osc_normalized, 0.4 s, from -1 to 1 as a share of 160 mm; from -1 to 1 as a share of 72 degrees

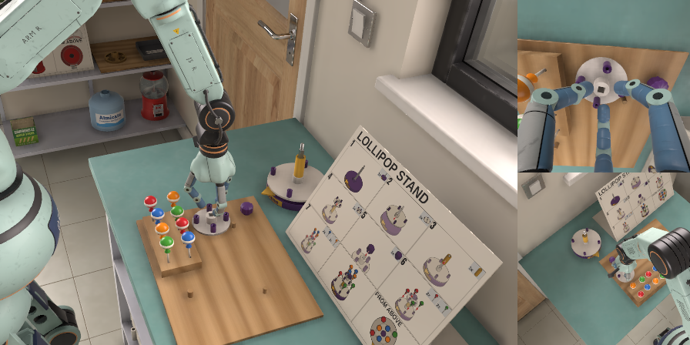R 438 -56 60, 0 0 -100, 90 -44 0, 31, tips 0 -24 146, 21 12 147, -20 12 147. Base. Camera 114 -968 911, 34 71 -61, 92 -38 6

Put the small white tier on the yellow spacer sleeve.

[-0.010, -0.016, -0.151, 0.000, 0.002, 0.008, 0.56, 0.000, 0.000, 0.000, 0.000, 0.000, 0.000, 0.000, 0.000, 0.000, 0.000, 0.000, 0.000]
